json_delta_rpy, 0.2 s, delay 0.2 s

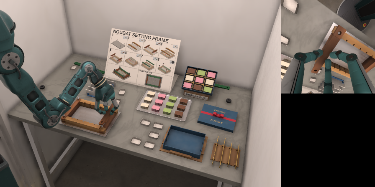R 426 -70 88, 0 0 -100, -37 93 0, 19, tips 0 -25 153, 12 7 149, -13 7 149. Base. Camera -198 -873 1012, 57 53 -63, 68 -74 0

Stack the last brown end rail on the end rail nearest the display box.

{"arm": {"position": {"x": 0.1, "y": 0.9, "z": -2.4}, "rotation": {"roll": 4.7, "pitch": 1.8, "yaw": -0.4}, "grip": 0.03}}
